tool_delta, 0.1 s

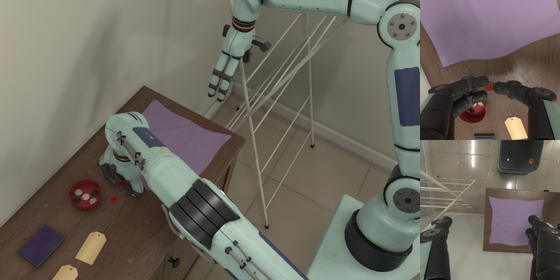R 170 912 950, 0 100 0, -50 0 -86, 152, tips 0 -92 177, 15 90 178, -15 90 178. L -124 1128 692, -9 99 8, 76 13 -64, 9, tips 0 18 159, 15 -11 160, -15 -16 160. Camera 1182, 9 79 61, 99 -11 0

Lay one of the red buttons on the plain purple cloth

R500500500 L542478503507501517491t500497498i500502499m500503499
